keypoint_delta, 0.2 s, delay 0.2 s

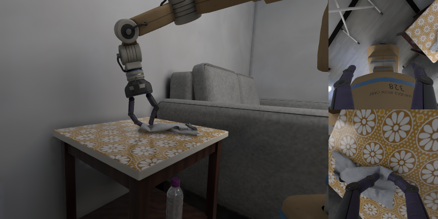R -60 115 605, 24 97 1, -97 24 -5, 16, tips 0 -16 146, 0 16 147. L 92 -268 116, 0 100 0, -9 0 100, 126, tips 0 75 146, 0 -74 147. Camera 650, 0 11 99, 100 -3 0

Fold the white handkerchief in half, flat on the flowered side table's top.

R495501500484503499514496500t500508500i500491500 L500500500
